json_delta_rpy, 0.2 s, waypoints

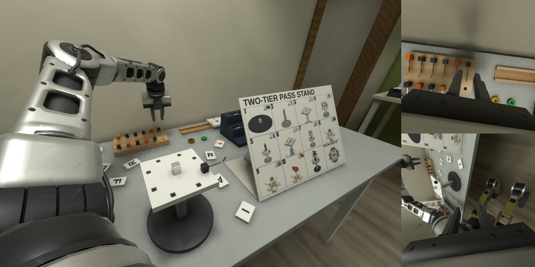R 304 -108 1012, -17 68 -71, 18 -69 -71, 36. L 401 692 869, 9 30 -95, 93 -37 -3, 26. Base. Head 48 29. Camera 101 68 1156, 58 65 -49, 74 -67 0

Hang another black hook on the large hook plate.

{"right": {"position": {"x": -0.1, "y": 0.0, "z": 0.0}, "rotation": {"roll": 0.1, "pitch": 0.0, "yaw": 0.0}}, "left": {"position": {"x": 7.1, "y": 22.7, "z": -30.1}, "rotation": {"roll": 1.1, "pitch": -2.5, "yaw": 5.0}}, "base": {"forward": 0.0, "left": -0.1, "turn_left": 0.0}}
